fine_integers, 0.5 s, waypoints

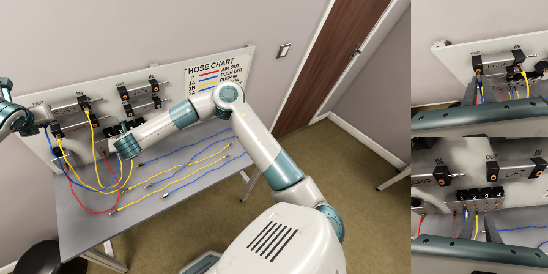R 711 105 216, 72 -4 -70, -19 -97 -15, 27. L 768 333 380, 70 0 -71, -1 -100 0, 14. Base. Camera 111 124 868, 54 -38 -75, -51 -85 6
71101,10462,21613,-28150,3656,-11947,2741,76827,33298,38019,29081,-154,11855,1438,0,0,0

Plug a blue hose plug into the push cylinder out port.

71041,10507,21654,-28149,3650,-11947,2742,77755,33335,38060,29056,-156,11907,29,18,3,0
